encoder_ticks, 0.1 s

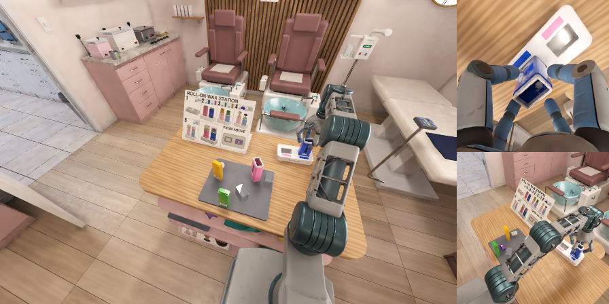R joints -2 6 43 58 0 79 -9, 719 -24 991, 0 0 -100, 99 11 0, 64, tips 0 -41 157, 44 0 158, 0 41 157, -43 0 158. Torso joints 595. Base. Camera 15 188 1566, 64 21 -74, 31 -95 0
2023,2114,2541,2707,2043,2944,1942,64,0,-41,157,44,0,158,0,41,157,-43,0,158,595,0,0,2048

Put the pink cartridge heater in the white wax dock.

2024,2114,2541,2703,2042,2948,1943,66,0,-42,158,42,0,158,0,42,157,-43,0,158,595,0,0,2048
